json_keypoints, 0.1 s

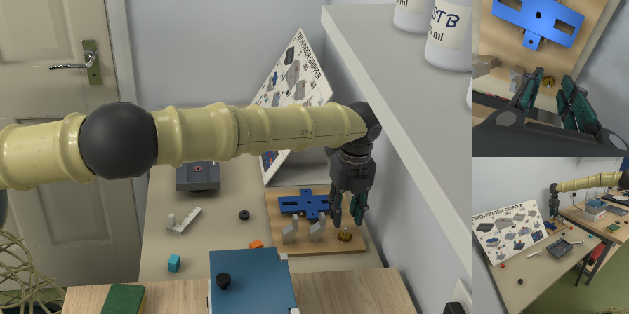R 964 -269 21, 0 0 -100, 100 -2 0, 36. Camera 578 -1078 774, 14 81 -57, 98 -18 0
{"arm": {"points": [964.3, -269.0, 141.1, 936.6, -268.3, 21.1, 992.4, -269.4, 21.1]}}

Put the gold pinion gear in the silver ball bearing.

{"arm": {"points": [964.2, -268.9, 132.6, 936.5, -268.2, 12.6, 992.2, -269.3, 12.7]}}
